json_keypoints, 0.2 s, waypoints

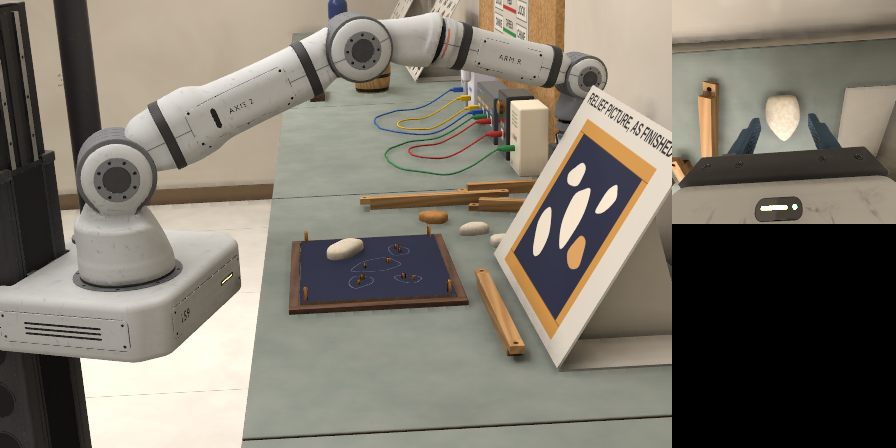R 701 361 41, 0 0 -100, 35 -94 0, 68. Camera 816 -1291 533, -29 91 -30, 95 29 -5
{"arm": {"points": [700.6, 361.4, 160.9, 685.3, 402.4, 40.8, 716.0, 320.1, 41.0]}}

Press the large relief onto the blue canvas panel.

{"arm": {"points": [700.2, 362.4, 155.8, 685.2, 403.5, 35.8, 715.1, 320.9, 35.9]}}
